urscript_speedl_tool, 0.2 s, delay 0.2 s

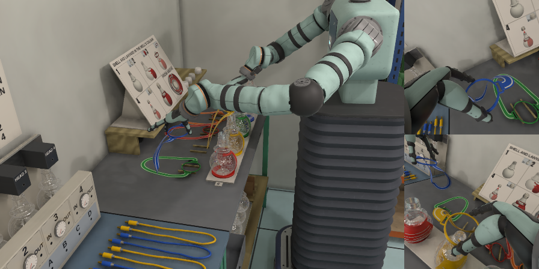R 83 594 1347, -5 92 -40, -99 2 17, 81, tips 14 4 107, 23 83 106, 4 129 85. L -103 579 1123, 5 93 37, 99 0 -14, 81, tips 15 -2 106, 23 -81 107, 3 -129 85. Base. Camera 1596, -2 47 88, 100 5 0

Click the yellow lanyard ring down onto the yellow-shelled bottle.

speedl(in_tool([-0.003, -0.002, 0.004, 0.00, 0.00, 0.00]), a=5) # right
rq_move(18) # right
set_thumb([0.000, 0.000, 0.000]) # right
set_index([0.000, 0.000, 0.000]) # right
set_middle([0.000, 0.000, 0.000]) # right
speedl(in_tool([-0.002, -0.001, -0.005, 0.00, 0.00, 0.00]), a=5) # left
rq_move(15) # left
set_thumb([0.000, 0.000, 0.000]) # left
set_index([0.000, 0.000, 0.000]) # left
set_middle([0.000, 0.000, 0.000]) # left
set_base([0.000, 0.000, 0.00])
